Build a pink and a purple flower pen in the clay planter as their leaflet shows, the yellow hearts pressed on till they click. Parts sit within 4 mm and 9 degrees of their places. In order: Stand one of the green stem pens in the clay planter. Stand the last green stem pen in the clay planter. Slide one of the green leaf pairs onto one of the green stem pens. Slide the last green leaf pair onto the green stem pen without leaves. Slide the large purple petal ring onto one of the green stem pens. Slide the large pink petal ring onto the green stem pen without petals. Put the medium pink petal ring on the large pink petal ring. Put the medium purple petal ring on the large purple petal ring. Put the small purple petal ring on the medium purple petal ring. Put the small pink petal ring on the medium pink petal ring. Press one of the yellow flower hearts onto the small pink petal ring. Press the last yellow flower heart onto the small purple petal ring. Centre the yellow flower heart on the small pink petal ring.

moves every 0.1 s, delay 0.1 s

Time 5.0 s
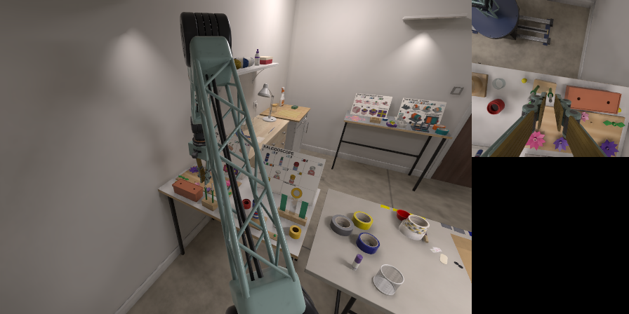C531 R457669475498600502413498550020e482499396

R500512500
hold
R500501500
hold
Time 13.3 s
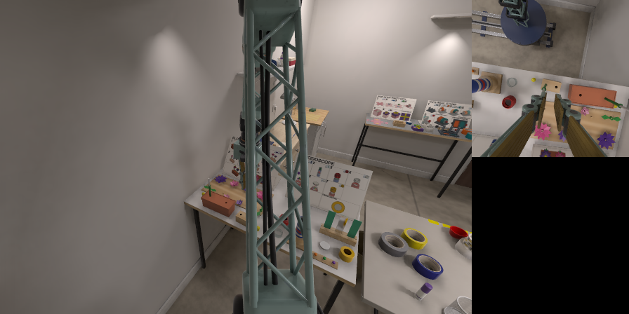C531 R517655440499600500413499549021e517473372

R506511496
hold
R500501499500500499500
hold
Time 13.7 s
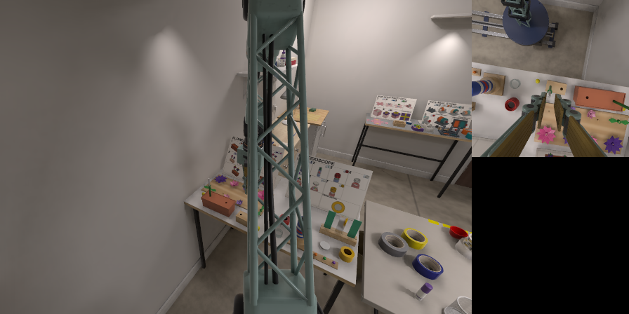C531 R520659438500600500413500550021e519474375

hold
R501506500
R502512500500500501500
R502517501499500503500
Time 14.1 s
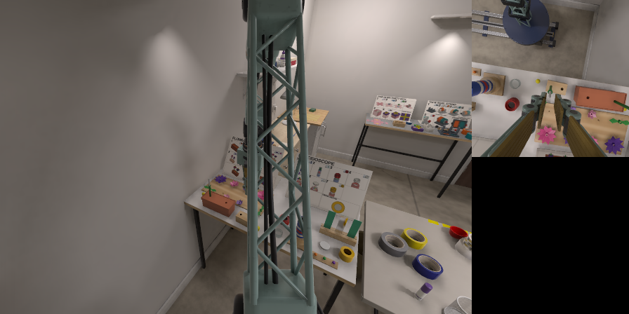C531 R520660438500600500413500550021e519475375

R502520500
R501524500
R499526500
R500521500
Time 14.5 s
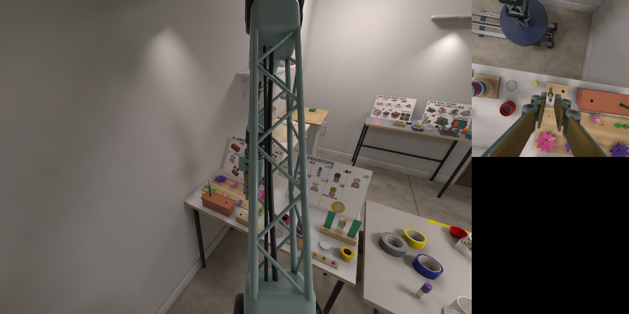C531 R521670438497600499413498550021e521480382

R500514499
R500506500501500501500
hold
hold
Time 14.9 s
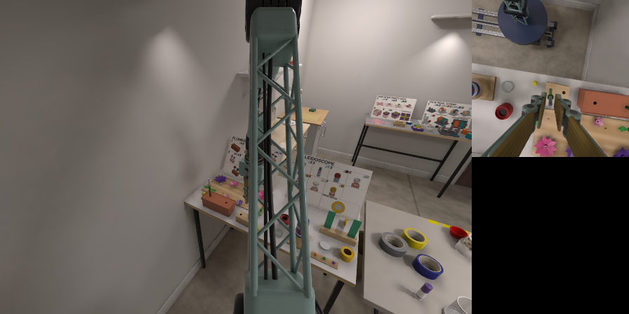C531 R521675438497600499413497550021e521484387

R499499499500500500479
hold
R500500500
hold
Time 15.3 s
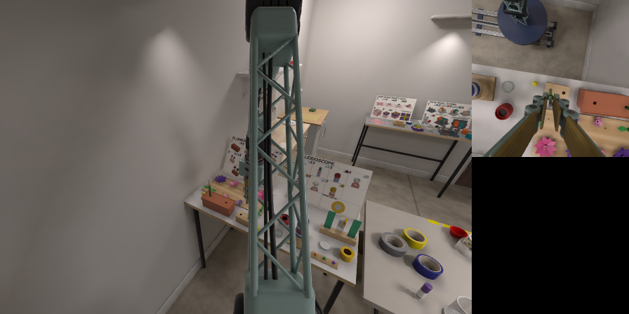C531 R521675438496600499413497550008e521484387

hold
hold
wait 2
R500494500
R500486500
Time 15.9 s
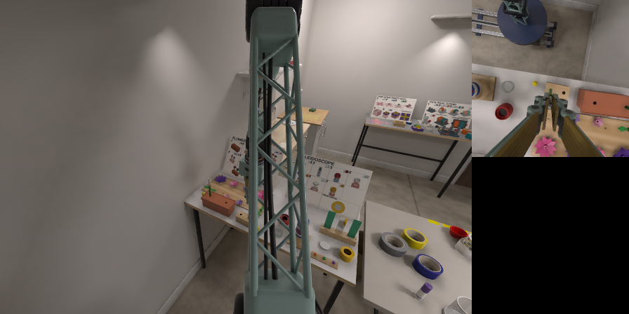C531 R521675438496600499413497550007e522484387

R501474500
R500465501
R495462505500500499500
R488466510
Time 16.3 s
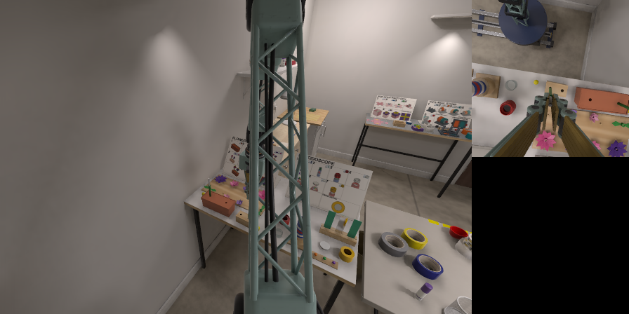C531 R521664438496600500413497550007e521478379

R477478517499500499500
R468490523499500499500
R462499527
R460502529501500499500
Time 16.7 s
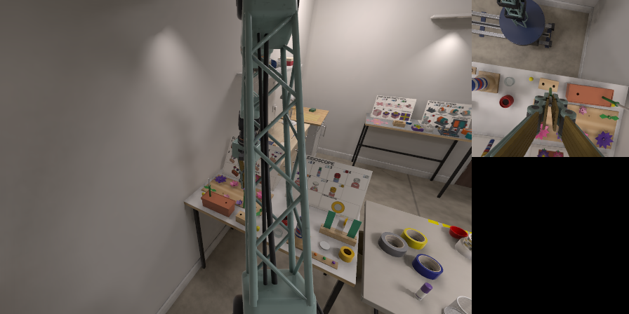C531 R512654445499600499413499550007e515474375

R462503528
R465503524
R475502518
R484502511501500501500
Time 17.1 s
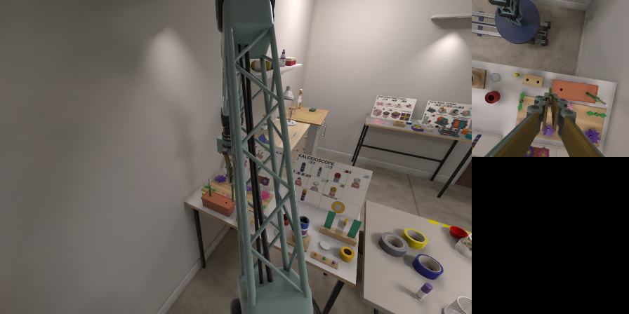C531 R495654456501600499413501550007e504480381

R493501505
hold
hold
hold
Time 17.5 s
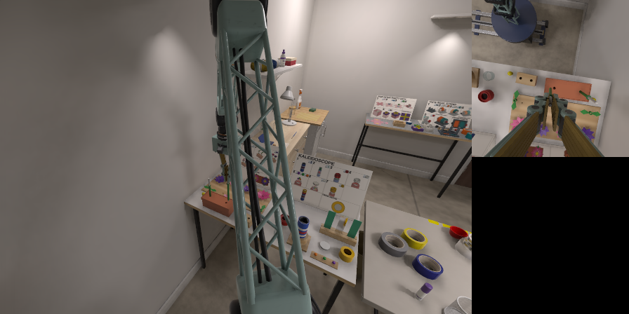C531 R491655459500600499413501550007e502482383

hold
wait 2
R501500500
hold
hold
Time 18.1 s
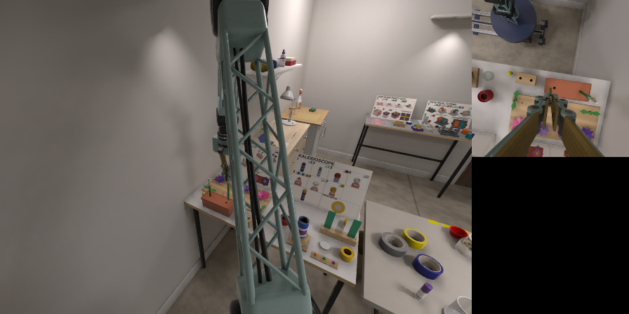C531 R491655459500600500413500550007e502481383

hold
R495502502
R491505505500500501500
R492510505
R495515504
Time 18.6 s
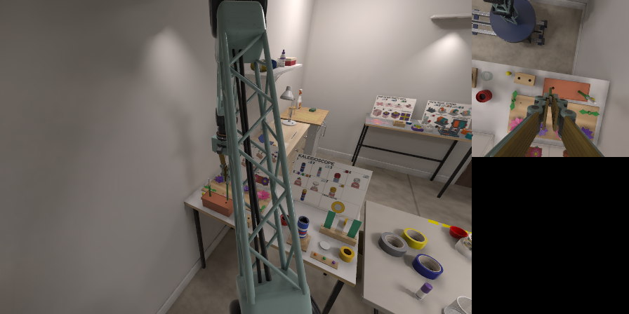C531 R489656460500600500413500550007e501482384

R497520502
R500523500
R501524500
R501523500
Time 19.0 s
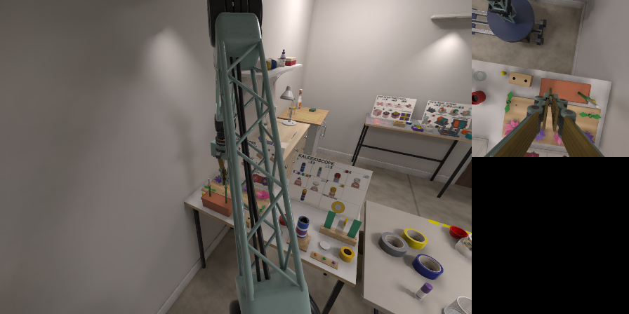C531 R488664461499600499413500550007e500487389

R500518500
R500510500
R500503499
hold
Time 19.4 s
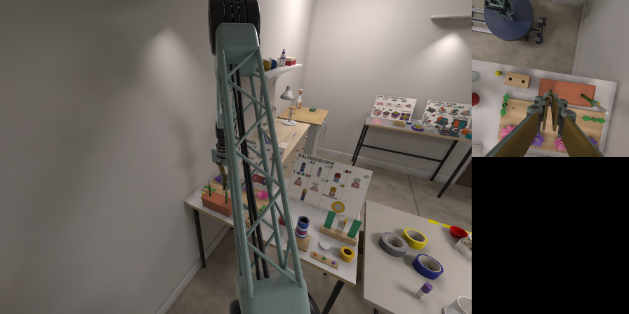C531 R488672461499600499413499550007e499492393

hold
R500501500500500500514
hold
hold
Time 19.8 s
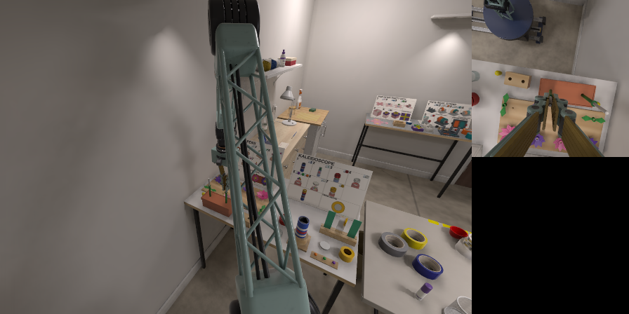C531 R488672461499600500413499550007e499492393

hold
hold
hold
R500499500
R500493500
